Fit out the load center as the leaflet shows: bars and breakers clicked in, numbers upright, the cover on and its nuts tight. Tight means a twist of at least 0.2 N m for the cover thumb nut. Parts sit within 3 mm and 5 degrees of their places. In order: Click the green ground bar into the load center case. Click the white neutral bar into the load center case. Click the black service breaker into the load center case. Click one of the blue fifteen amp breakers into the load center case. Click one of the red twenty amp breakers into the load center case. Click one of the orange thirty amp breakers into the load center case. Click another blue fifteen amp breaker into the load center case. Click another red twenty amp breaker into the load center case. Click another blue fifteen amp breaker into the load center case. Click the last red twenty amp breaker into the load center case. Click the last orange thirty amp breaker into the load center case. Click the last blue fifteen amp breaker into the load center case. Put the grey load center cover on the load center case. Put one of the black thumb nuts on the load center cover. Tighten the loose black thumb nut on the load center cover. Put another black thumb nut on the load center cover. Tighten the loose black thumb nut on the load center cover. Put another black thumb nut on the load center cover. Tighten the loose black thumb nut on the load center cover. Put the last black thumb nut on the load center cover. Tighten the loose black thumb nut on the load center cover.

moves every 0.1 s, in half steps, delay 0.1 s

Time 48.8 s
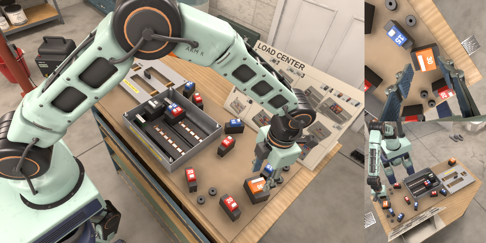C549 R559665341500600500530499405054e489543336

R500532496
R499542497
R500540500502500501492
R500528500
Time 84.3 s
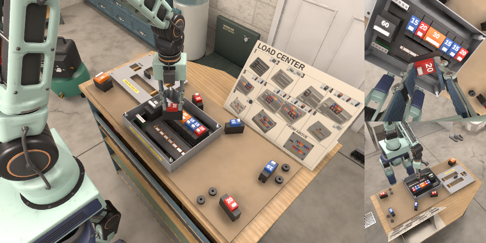C549 R488649402500600500599500515037e452520347

R428512527502410501500e502502501
R451526518502440501500
R476536508499474502500
R491526504
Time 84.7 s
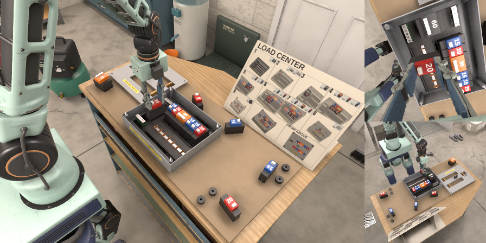C549 R475653407500600500576500565037e454521349

R497508501
hold
hold
R499514502503500499500
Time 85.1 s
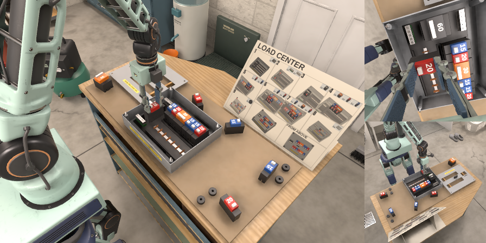C549 R474655407500600500575500566037e454522350

R497530501
R497542501501500498500
R498548499502500496500
R500544500
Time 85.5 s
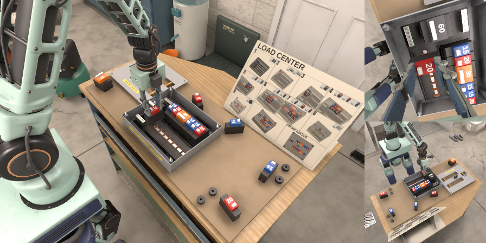C549 R474662407501600501575499566037e457525355

R500538500
R500530500
R500526500
R498522499
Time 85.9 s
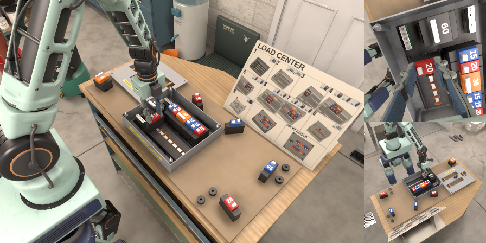C549 R474670407502600501575498566037e459528358

R500518500
R499516497
hold
hold
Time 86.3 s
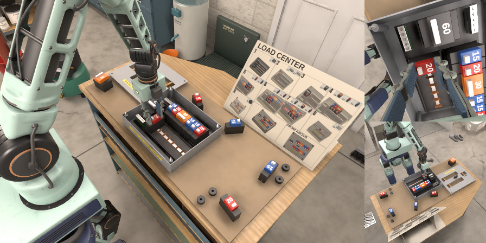C549 R474672407502600501575498566037e460529360

R500506500
R500498500
hold
R500496500
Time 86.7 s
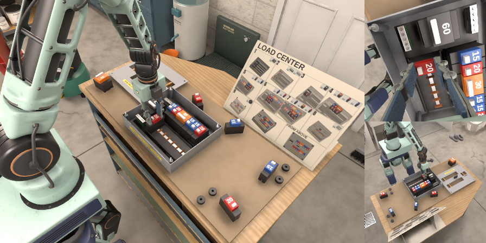C549 R474672407502600501575498566037e460529360

hold
hold
R500500500
R500504500500500500514
R500504500500500500512
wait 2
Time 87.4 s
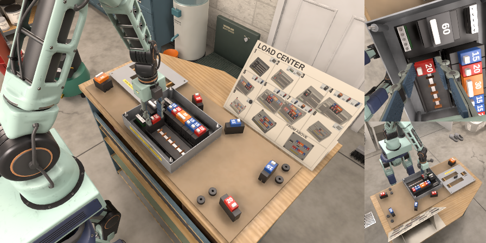C549 R474672407502600501575498566049e460529360

hold
hold
R500480500
R502456496500502500505
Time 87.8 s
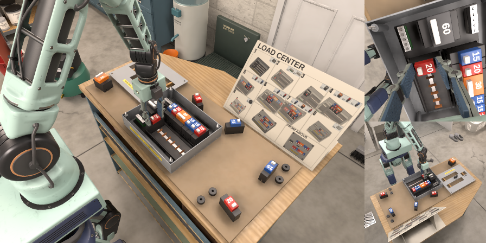C549 R474672407502600501575498566049e460529360

R517442479500508500500
R534442459500518500500
R549464437502534501500
R561488423501548503500
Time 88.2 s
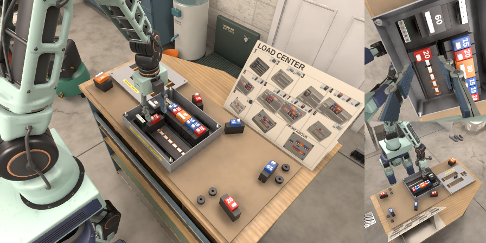C549 R479660401502600502582497558054e455521348

R566500417499552502500
R568500413499556502500
R566500412499556502500
R568500413499556502500
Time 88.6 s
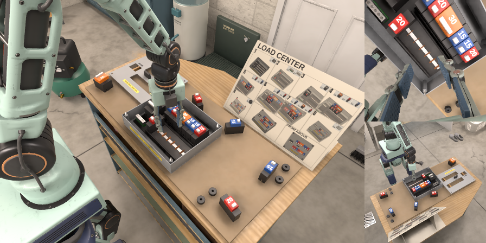C549 R491659385501600502597498526054e456520342

R567500415497556501500
R568502413498556499500
R567502415498556499500
R567500415498556499500
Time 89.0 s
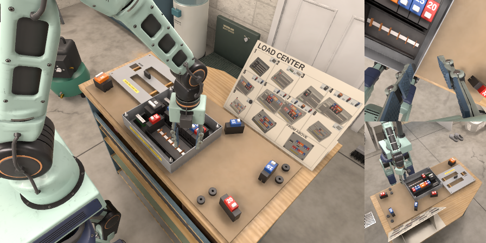C549 R506659366500600501599500483054e460521336

R570500414498556499500
R567500415499554502500
R567500415499554502500
R567502415498554499500
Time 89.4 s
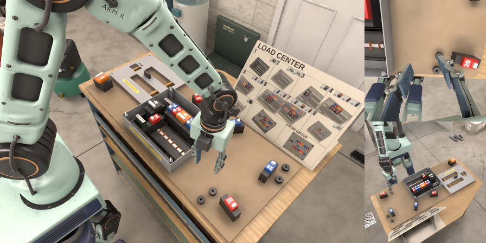C549 R523659344500600501580501440054e468524329

R562504421498548499500
R555508431498538499500
R538522452498524499500
R519534476498510499500
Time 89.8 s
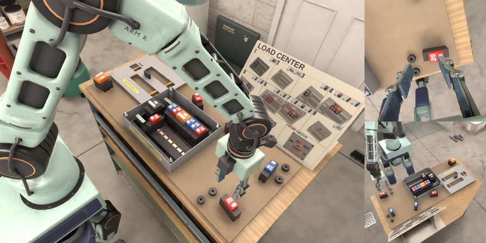C549 R536661328499600501556501417054e475529326

R505524494
R501508498
hold
hold
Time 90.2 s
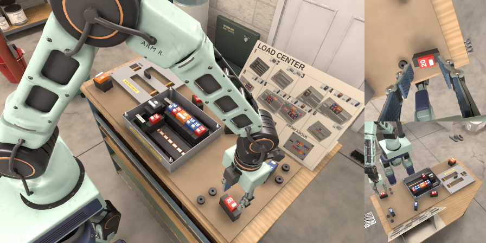C549 R537665326500600500554500416054e478531326

R501516498
R502532496
R501542498
R500538500501500498492
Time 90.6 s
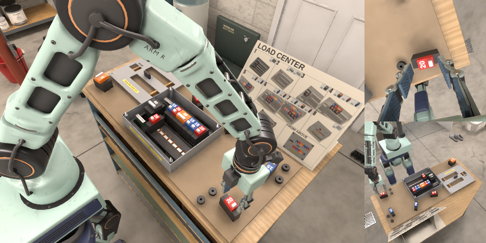C549 R537668326500600500554500416054e480533326

R498526499
R498512499500502500472
R500504500
hold
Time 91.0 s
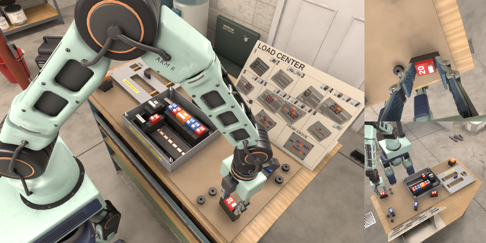C549 R537674326500600500553500415040e483536326

R500502500
hold
hold
R500482500
R500458500
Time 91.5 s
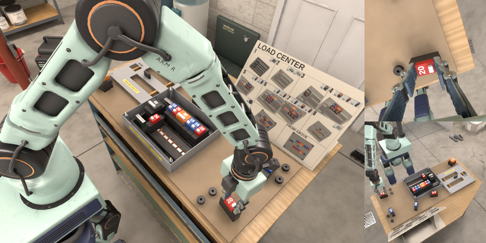C549 R537674326500600500553500415037e482535326

R500428500
R499408502
R487406516500508500500
R473418536499520502500
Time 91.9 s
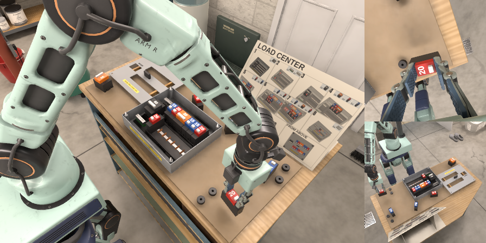C549 R537657326501600500553500415037e471526326

R455450558499532502500
R445480573499540502500
R440496580499544502500
R438498583500544500500
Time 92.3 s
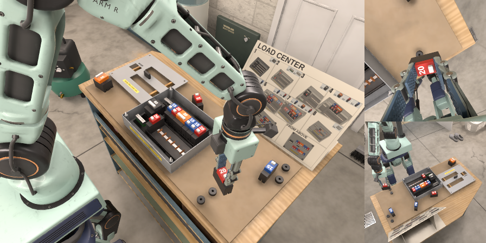C549 R528648337500600500533500406037e462521331

R436500582500546500500
R437500580500546500500
R437500580502546501500
R436498582502546501500
